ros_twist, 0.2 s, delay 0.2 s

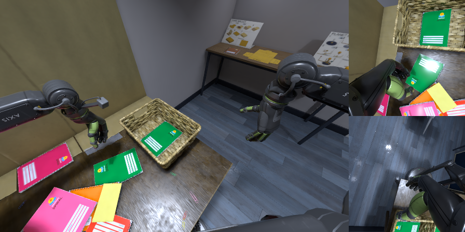R 369 -329 1003, 56 19 -81, -77 -25 -59, 80, tips 15 -1 125, 22 94 126, 4 94 125, -13 95 122, -27 94 107. L 411 244 930, -53 7 -85, -84 11 53, 30, tips 15 -24 124, 21 -69 126, 4 -69 125, -12 -70 122, -27 -72 109. Base. Head -8 46. Camera 108 -13 1356, 68 -10 -72, -14 -99 0

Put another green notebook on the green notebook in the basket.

right_twist: {linear: {x: -0.001, y: -0.003, z: -0.001}, angular: {x: 0.00, y: 0.00, z: 0.00}}
right_gripper: {position: 0.081}
right_thumb: {thumb_x: 0.000, thumb_y: 0.000, thumb_z: 0.000}
right_index: {index_x: 0.000, index_y: 0.000, index_z: 0.000}
right_middle: {middle_x: 0.000, middle_y: 0.000, middle_z: 0.000}
right_ring: {ring_x: 0.000, ring_y: 0.000, ring_z: 0.000}
right_little: {little_x: 0.000, little_y: 0.000, little_z: 0.000}
left_twist: {linear: {x: -0.001, y: -0.003, z: 0.001}, angular: {x: 0.00, y: 0.00, z: 0.00}}
left_gripper: {position: 0.030}
left_thumb: {thumb_x: 0.000, thumb_y: 0.000, thumb_z: 0.000}
left_index: {index_x: 0.000, index_y: 0.000, index_z: 0.000}
left_middle: {middle_x: 0.000, middle_y: 0.000, middle_z: 0.000}
left_ring: {ring_x: 0.000, ring_y: 0.000, ring_z: 0.000}
left_little: {little_x: 0.000, little_y: 0.000, little_z: 0.000}
cmd_vel: {linear: {x: -0.111, y: 0.037}, angular: {z: 0.29}}
head: {pan: 0.00, tilt: 0.00}
